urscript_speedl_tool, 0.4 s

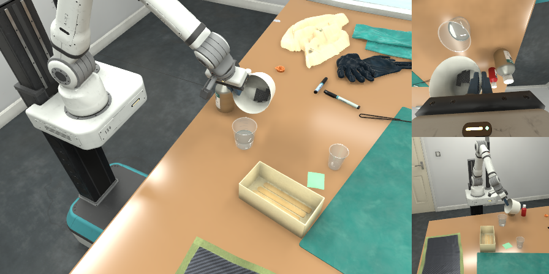R 48 671 811, 29 89 36, -84 5 54, 6. Camera 832, -5 73 68, 100 7 0

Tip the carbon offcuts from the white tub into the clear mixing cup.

speedl(in_tool([0.031, -0.003, 0.001, -0.02, -0.44, 0.04]), a=5)
rq_move(255)
